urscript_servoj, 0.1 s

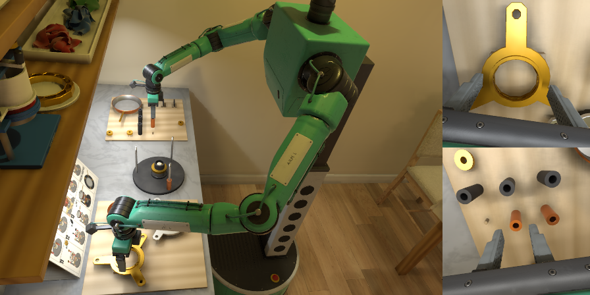R joints 41 47 -63 89 59 -78 38, 561 -325 92, 0 0 -100, 0 -100 0, 36. L joints 41 39 -52 65 56 -77 7, 640 396 61, 0 0 -100, -18 -98 0, 92. Torso joints 901. Base. Camera 562 965 1015, -21 -73 -65, -98 15 14
servoj([0.7108, 0.8242, -1.1078, 1.5574, 1.0213, -1.3536, 0.6550]) # right
rq_move(171) # right
servoj([0.7081, 0.6754, -0.9026, 1.1357, 0.9701, -1.3401, 0.1263]) # left
rq_move(41) # left
set_torso([0.901])
set_base([0.000, 0.000, 0.0000])

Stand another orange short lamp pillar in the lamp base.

servoj([0.7063, 0.8117, -1.1336, 1.5222, 1.0118, -1.3134, 0.6499]) # right
servoj([0.7082, 0.6759, -0.9025, 1.1368, 0.9703, -1.3407, 0.1268]) # left
